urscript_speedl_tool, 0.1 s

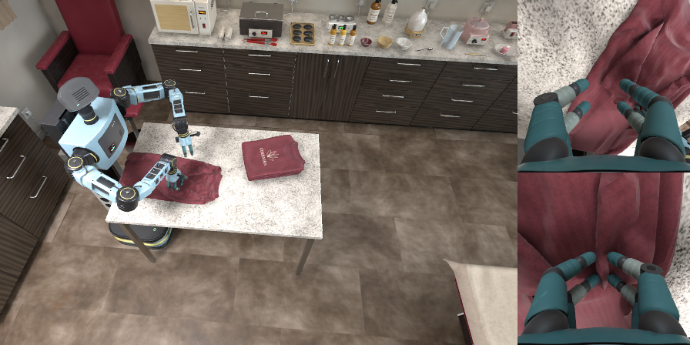R -459 1519 935, 0 100 -8, -34 -8 -94, 14, tips 19 -18 130, 19 12 129, -19 13 129, -19 -15 129. L -399 1414 1106, -1 100 -7, 35 -6 -94, 40, tips 19 29 131, 19 -28 131, -19 -28 131, -19 28 131. Base. Camera 1540, 1 83 56, 100 -1 0

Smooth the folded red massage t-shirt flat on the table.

speedl(in_tool([-0.001, 0.013, 0.002, 0.00, 0.00, 0.00]), a=5) # right
rq_move(255) # right
set_thumb([0.000, 0.064, -0.039]) # right
set_index([0.000, -0.084, -0.064]) # right
set_middle([0.000, -0.074, -0.059]) # right
set_ring([0.000, 0.080, -0.059]) # right
speedl(in_tool([0.000, 0.000, 0.000, 0.00, 0.00, 0.00]), a=5) # left
rq_move(164) # left
set_thumb([0.000, 0.000, 0.000]) # left
set_index([0.000, 0.000, 0.000]) # left
set_middle([0.000, 0.000, 0.000]) # left
set_ring([0.000, 0.000, 0.000]) # left
set_base([0.000, 0.000, 0.00])
